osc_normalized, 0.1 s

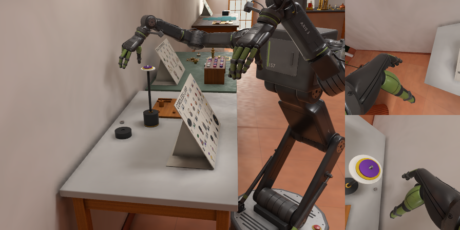R 534 -558 305, 11 -22 -97, 95 30 4, 96, tips 15 -12 123, 23 104 125, 6 107 126, -10 40 66, -21 39 59. L 549 215 436, 0 0 -100, -100 0 0, 96, tips 15 12 123, 21 -106 124, 4 -106 125, -13 -107 122, -28 -104 102. Base. Camera 1267 873 708, -51 -76 -40, -82 57 -3

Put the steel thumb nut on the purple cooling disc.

[0.057, -0.026, -0.132, -0.048, -0.012, 0.081, -1.00, 0.000, 0.000, 0.000, 0.000, 0.000, 0.000, 0.000, 0.000, 0.000, 0.000, 0.000, 0.000, 0.000, 0.000, 0.000, 0.000, 0.000, 0.000, 0.000, 0.000, 0.000, -1.00, 0.000, 0.000, 0.000, 0.000, 0.000, 0.000, 0.000, 0.000, 0.000, 0.000, 0.000, 0.000, 0.000, 0.000, 0.000, 0.000, 0.000, 0.000]
